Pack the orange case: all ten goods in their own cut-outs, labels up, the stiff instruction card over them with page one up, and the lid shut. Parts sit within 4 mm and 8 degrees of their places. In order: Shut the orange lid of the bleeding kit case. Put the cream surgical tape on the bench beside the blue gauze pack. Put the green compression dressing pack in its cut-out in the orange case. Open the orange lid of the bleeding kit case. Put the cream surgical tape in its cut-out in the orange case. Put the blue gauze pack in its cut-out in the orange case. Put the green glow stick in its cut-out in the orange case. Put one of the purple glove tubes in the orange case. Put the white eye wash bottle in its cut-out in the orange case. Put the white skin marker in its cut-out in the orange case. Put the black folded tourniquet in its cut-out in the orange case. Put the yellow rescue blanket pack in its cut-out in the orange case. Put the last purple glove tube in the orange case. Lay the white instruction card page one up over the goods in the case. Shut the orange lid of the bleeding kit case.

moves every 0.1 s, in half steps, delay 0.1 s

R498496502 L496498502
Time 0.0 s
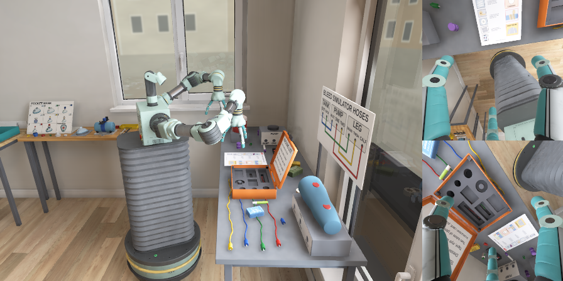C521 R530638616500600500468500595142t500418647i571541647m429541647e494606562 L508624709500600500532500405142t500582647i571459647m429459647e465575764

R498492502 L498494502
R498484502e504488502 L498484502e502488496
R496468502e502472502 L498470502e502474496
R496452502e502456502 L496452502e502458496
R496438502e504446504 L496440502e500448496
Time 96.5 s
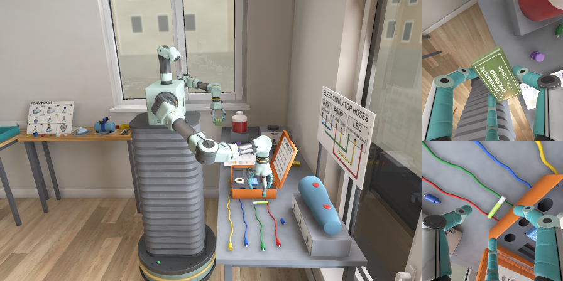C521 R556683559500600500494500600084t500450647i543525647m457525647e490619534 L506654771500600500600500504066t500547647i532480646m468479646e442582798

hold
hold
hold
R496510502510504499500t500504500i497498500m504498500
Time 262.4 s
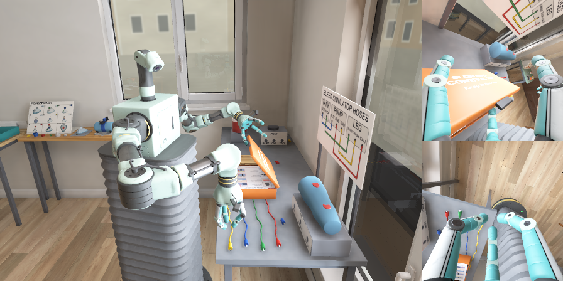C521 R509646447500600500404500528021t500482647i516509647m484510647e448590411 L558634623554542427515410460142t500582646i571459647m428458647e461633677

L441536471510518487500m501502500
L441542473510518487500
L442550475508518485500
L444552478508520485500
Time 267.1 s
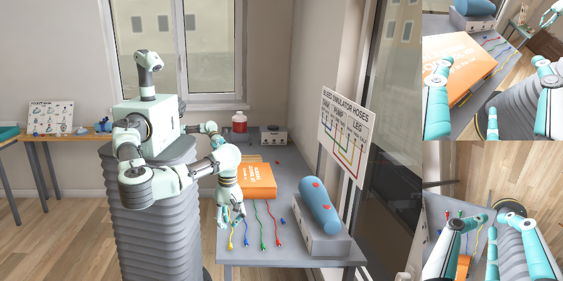C521 R509646447500600500404500528021t500482647i516509647m484510647e448590411 L514661618534542416464423447142t500582646i571459647m429459647e423638670

Rt500480500i517510500m483510500
Rt500475500i522513500m478513500
Rt500474500i524514500m476514500
Rt500473500i525514500m475514500
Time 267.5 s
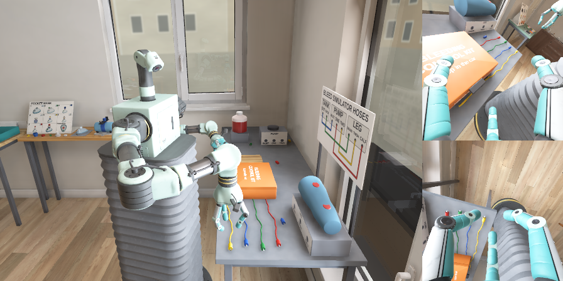C521 R509646447500600500404500528063t500459647i534520647m466520647e448590411 L514661618534542416464423447142t500582646i571459647m429459647e423638670

Rt500475500i525514500m475514500
Rt500473499i525514499m475514499
Rt500480499i519511499m482511499
hold
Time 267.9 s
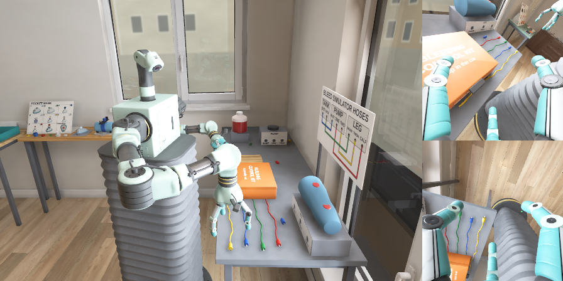C521 R509646447500600500404500528132t500426647i564537647m436537647e448590411 L514661618534542416464423447142t500582646i571459647m429459647e423638670

hold
Rt500499500
hold
hold
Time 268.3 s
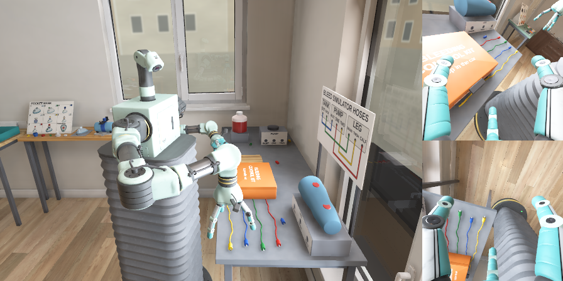C521 R509646446500600500404500528142t500418646i572541646m429541646e448590411 L514661618534542416464423447142t500582646i571459647m429459647e423638670

hold
hold
hold
hold
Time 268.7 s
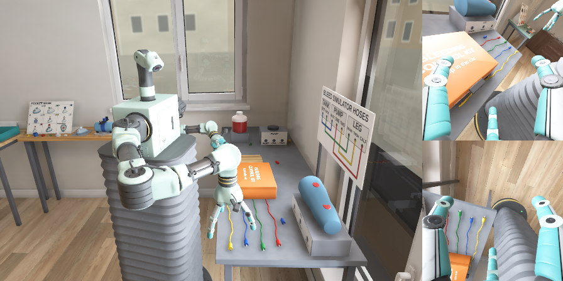C521 R509646446500600500404500528142t500418646i572541646m429541646e448590411 L514661618534542416464423447142t500582646i571459647m429459647e423638670

hold
hold
hold
hold
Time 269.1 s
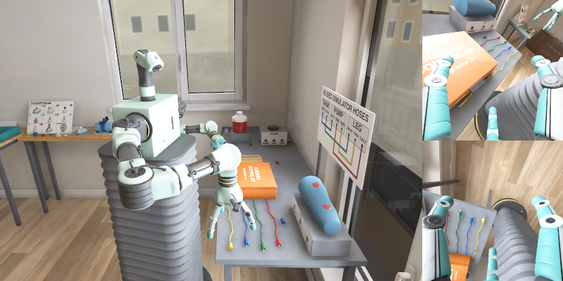C521 R509646447500600500404500528142t500418646i572541646m429541646e448590411 L514661618534542416464423447142t500582646i571459647m429459647e423638670

done
